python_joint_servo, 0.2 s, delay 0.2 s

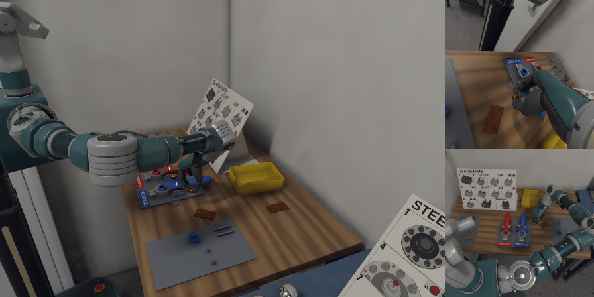R joints 112 72 -121 89 132 -89 -106, 426 -343 963, 0 -1 -100, -46 89 -1, 11, tips 15 33 124, 24 59 125, 6 60 125, -10 43 56, -22 42 50. Torso joints 680. Base. Camera 51 -1087 1530, 49 74 -46, 83 -56 -1
arm.servo_j([1.949, 1.262, -2.112, 1.562, 2.301, -1.558, -1.848])
arm.gripper.move(0.011)
arm.move_thumb(0.015, 0.033, 0.124)
arm.move_index(0.024, 0.059, 0.125)
arm.move_middle(0.006, 0.060, 0.125)
arm.move_ring(-0.010, 0.043, 0.056)
arm.move_little(-0.022, 0.042, 0.050)
torso.move(0.680)
base.move(0.000, 0.000, 0.000)

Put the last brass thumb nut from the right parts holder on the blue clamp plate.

arm.servo_j([1.924, 1.077, -2.096, 1.605, 2.251, -1.732, -2.170])
arm.gripper.move(0.000)
arm.move_thumb(0.017, 0.047, 0.119)
arm.move_index(0.023, 0.051, 0.122)
arm.move_middle(0.005, 0.053, 0.122)
torso.move(0.681)
